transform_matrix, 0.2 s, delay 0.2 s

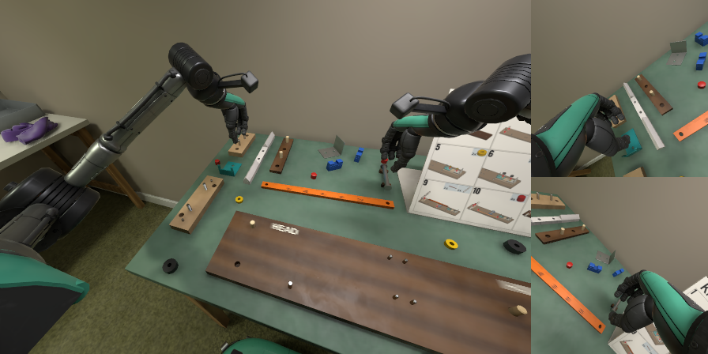R 563 -134 141, 0 0 -100, 97 25 0, 28, tips 15 25 125, 21 69 126, 4 69 125, -12 70 122, -28 71 109. L 566 255 152, -1 0 -100, -100 0 1, 29, tips 15 -25 124, 21 -69 125, 4 -69 125, -12 -69 121, -27 -71 109. Base. Head 18 36. Camera 147 29 433, 68 25 -69, 31 -95 -4
right matrix: -0.251 0.968 0.000 0.563 0.968 0.251 -0.002 -0.134 -0.002 -0.001 -1.000 0.141; gripper: 0.028; thumb: 0.015 0.025 0.125; index: 0.021 0.069 0.126; middle: 0.004 0.069 0.125; ring: -0.012 0.070 0.122; little: -0.028 0.071 0.109
left matrix: 0.001 -1.000 -0.007 0.566 -1.000 -0.001 -0.005 0.255 0.005 0.007 -1.000 0.152; gripper: 0.029; thumb: 0.015 -0.025 0.124; index: 0.021 -0.069 0.125; middle: 0.004 -0.069 0.125; ring: -0.012 -0.069 0.121; little: -0.027 -0.071 0.109
base: 0.000 0.000 0.000
head: 0.314 0.628

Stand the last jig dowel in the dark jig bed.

right matrix: -0.251 0.968 0.002 0.561 0.968 0.251 0.000 -0.135 -0.001 0.002 -1.000 0.142; thumb: 0.015 0.026 0.125; index: 0.021 0.068 0.125; little: -0.028 0.072 0.109
left matrix: 0.001 -1.000 -0.005 0.564 -1.000 -0.001 -0.003 0.254 0.003 0.005 -1.000 0.153; index: 0.021 -0.069 0.126
base: 0.018 0.014 0.001
